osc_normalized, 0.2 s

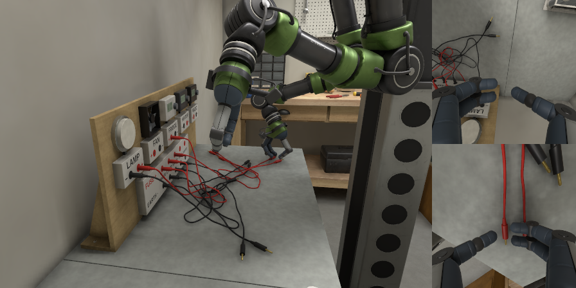R 189 -213 823, -6 -2 -100, 76 -65 -3, 20, tips 0 -19 130, 12 18 131, -12 18 131. L 315 389 1075, 22 0 -97, 0 100 0, 20, tips 0 19 129, 12 -18 130, -12 -18 130. Base. Camera 225 874 1252, 18 -93 -33, -98 -18 -2

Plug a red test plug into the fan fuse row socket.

[0.000, -0.005, -0.070, 0.000, 0.000, 0.000, 0.69, 0.000, 0.000, 0.000, 0.000, 0.000, 0.000, 0.000, 0.000, 0.000, 0.000, 0.000, 0.000, 0.000, 0.000, 0.000, 0.68, 0.000, 0.000, 0.000, 0.000, 0.000, 0.000, 0.000, 0.000, 0.000, 0.000, 0.000, 0.000]
